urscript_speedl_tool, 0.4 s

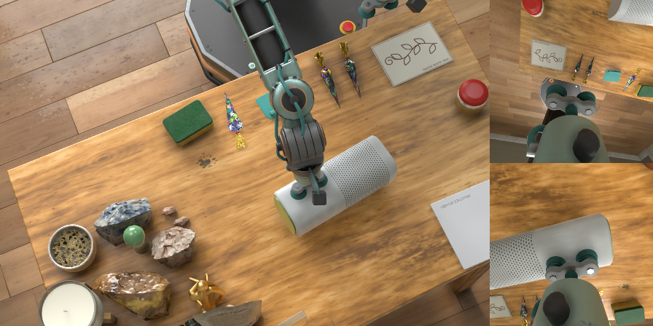R 35 1533 497, 7 99 -14, -86 -1 -51, 0. L 173 1377 807, 0 100 0, -92 0 -38, 40. Camera 2412, -6 94 34, 100 6 0

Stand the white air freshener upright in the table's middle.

speedl(in_tool([-0.014, 0.003, -0.035, 0.00, 0.00, 0.00]), a=5) # right
rq_move(255) # right
speedl(in_tool([0.000, 0.000, 0.000, 0.00, 0.00, 0.00]), a=5) # left
rq_move(0) # left
